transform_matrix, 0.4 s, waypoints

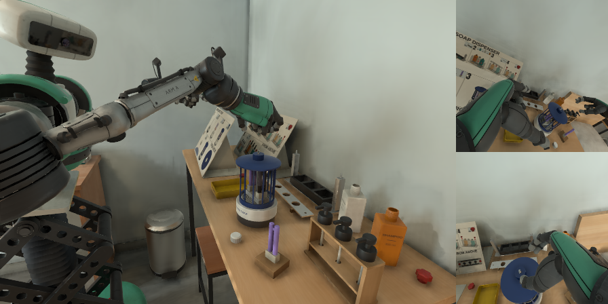R 552 -301 312, 40 55 -74, 84 -54 5, 55, tips 15 12 124, 23 82 125, 6 82 125, -10 40 66, -21 39 59. L 486 50 352, 5 -93 -37, -100 -5 -2, 72, tips 15 12 123, 15 -106 124, 6 -44 74, -10 -40 67, -21 -39 60. Camera 211 -812 442, 42 85 -31, 90 -44 0
right matrix: 0.373 0.839 0.397 0.552 0.637 -0.542 0.549 -0.301 0.675 0.048 -0.736 0.312; gripper: 0.055; thumb: 0.015 0.012 0.124; index: 0.023 0.082 0.125; middle: 0.006 0.082 0.125; ring: -0.010 0.040 0.066; little: -0.021 0.039 0.059
left matrix: 0.001 -0.999 0.048 0.486 -0.366 -0.046 -0.930 0.050 0.931 -0.016 -0.365 0.352; gripper: 0.072; thumb: 0.015 0.012 0.123; index: 0.015 -0.106 0.124; middle: 0.006 -0.044 0.074; ring: -0.010 -0.040 0.067; little: -0.021 -0.039 0.060

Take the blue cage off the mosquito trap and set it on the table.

right matrix: 0.430 0.764 0.482 0.563 0.504 -0.646 0.574 -0.286 0.749 -0.004 -0.662 0.249
left matrix: 0.002 -0.999 0.049 0.487 -0.365 -0.046 -0.930 0.051 0.931 -0.016 -0.365 0.352; middle: 0.006 -0.043 0.075; little: -0.021 -0.039 0.061
